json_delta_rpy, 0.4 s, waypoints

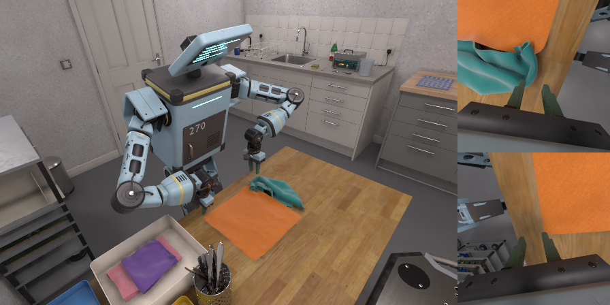R 215 -177 793, -23 -1 -97, 97 0 -23, 33. L 248 180 836, 4 0 -100, -100 0 -4, 34. Base. Camera 930 -661 1651, -61 58 -54, 71 70 -4

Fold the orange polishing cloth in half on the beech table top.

{"right": {"position": {"x": 10.4, "y": 0.2, "z": 24.5}, "rotation": {"roll": 0.0, "pitch": -14.4, "yaw": -0.1}, "grip": 0.36}, "left": {"position": {"x": -1.3, "y": -0.2, "z": 7.0}, "rotation": {"roll": 0.1, "pitch": 0.0, "yaw": 0.1}}, "base": {"forward": -0.1, "left": -0.2, "turn_left": 0.0}}
